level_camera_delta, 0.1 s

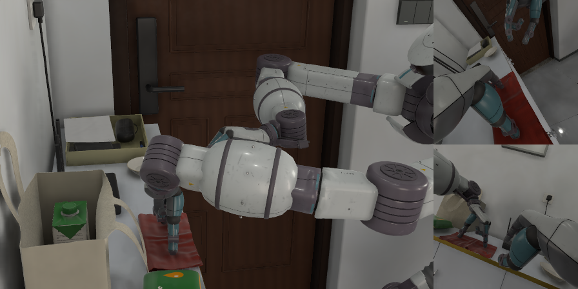R 5 631 1380, -57 69 -44, -71 -69 -16, 22, tips 21 28 153, 22 88 155, 9 54 93. L -100 698 1204, 0 100 1, 22 1 -97, 76, tips 21 8 153, 21 -123 155, 9 -55 93. Camera 1679, 1 37 93, 100 -1 0

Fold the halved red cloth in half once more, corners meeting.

R500500500500500500501t500500500i500500500m500500500 L500503500t500500500i500499500m500500500
